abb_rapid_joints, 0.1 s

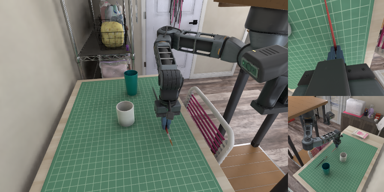R joints 49 93 -99 132 -94 82 -7, 681 69 51, 0 0 -100, -100 0 0, 8. Torso joints 273. Camera 840 531 535, -12 -82 -57, -99 15 -1
MoveAbsJ [48.6,92.5,-98.8,131.9,-94.1,81.8,-6.5], vmax, fine, tool0;
g_MoveTo 7.7;
Set_torso [273.2];

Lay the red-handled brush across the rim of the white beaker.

MoveAbsJ [48.9,94.4,-95.9,132.2,-90.7,82.7,-6.8], vmax, fine, tool0;
g_MoveTo 0.0;
